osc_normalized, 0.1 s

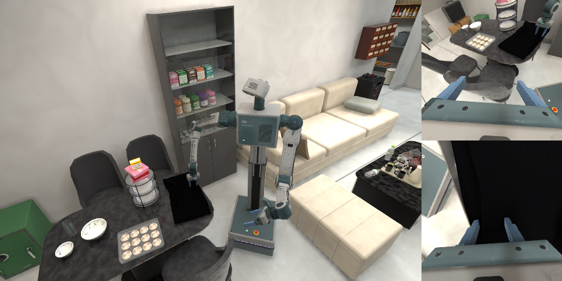R 182 -539 776, 6 -9 -99, 60 -79 11, 54. L 664 28 1099, 1 -83 -56, -94 19 -29, 110. Camera 1448 114 2162, -79 -28 -55, -28 96 -8

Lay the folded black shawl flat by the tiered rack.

[0.005, -0.010, 0.001, -0.017, -0.017, 0.001, 0.22, 0.002, -0.002, -0.001, 0.000, 0.000, 0.000, -1.00]
